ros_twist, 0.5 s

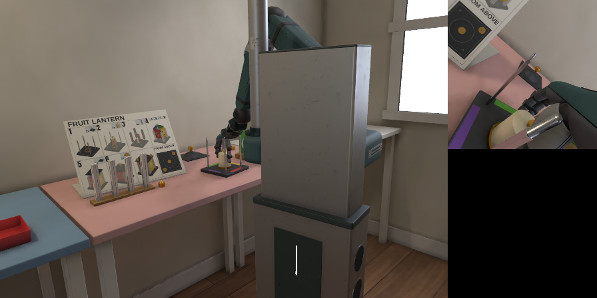R 206 551 60, 2 8 -100, 29 95 9, 64, tips 14 5 125, 21 85 126, 4 83 125. Base. Camera -836 -368 437, 73 64 -24, 65 -76 -4

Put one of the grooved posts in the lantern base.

twist: {linear: {x: 0.000, y: 0.002, z: 0.072}, angular: {x: 0.00, y: 0.00, z: 0.00}}
gripper: {position: 0.064}
thumb: {thumb_x: 0.002, thumb_y: 0.005, thumb_z: 0.000}
index: {index_x: 0.000, index_y: 0.000, index_z: 0.000}
middle: {middle_x: 0.000, middle_y: -0.003, middle_z: 0.000}
cmd_vel: {linear: {x: 0.000, y: 0.000}, angular: {z: 0.000}}
